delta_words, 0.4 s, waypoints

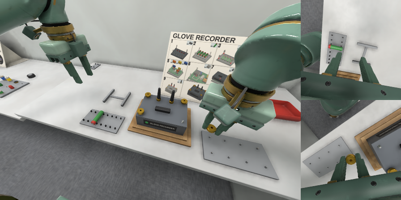R 174 254 147, 0 100 0, -82 0 57, 23. L -242 195 321, 0 100 0, 27 0 96, 45. Base. Camera 1187, 0 70 71, 100 0 0

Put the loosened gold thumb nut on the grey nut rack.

R right 43 down 19 near 27 cw 27 close 6 L right 0 B500500500
